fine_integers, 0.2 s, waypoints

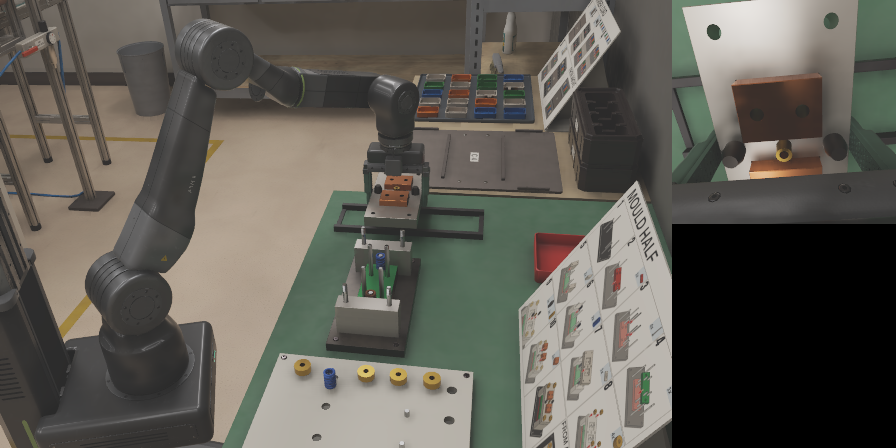R 586 227 45, 0 0 -100, 94 -33 0, 104. Camera 349 -964 742, 7 85 -53, 99 -13 -7
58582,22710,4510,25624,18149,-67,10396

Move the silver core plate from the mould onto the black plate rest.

58674,22926,2614,25630,18159,4,9387
